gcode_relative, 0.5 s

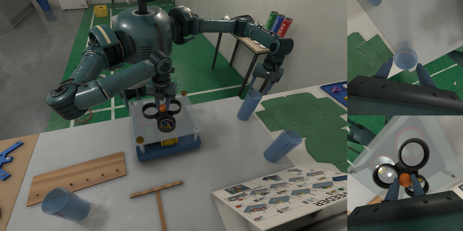R 340 -139 207, 0 0 -100, 77 64 0, 31. L 537 292 207, 0 0 -100, -94 -34 0, 62. Base. Camera 730 -407 693, -50 42 -76, 64 77 1

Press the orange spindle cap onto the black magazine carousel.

T1 G91 G1 X0.7 Y0.7 Z4.0 A0.0 B0.0 C0.0 S30.0
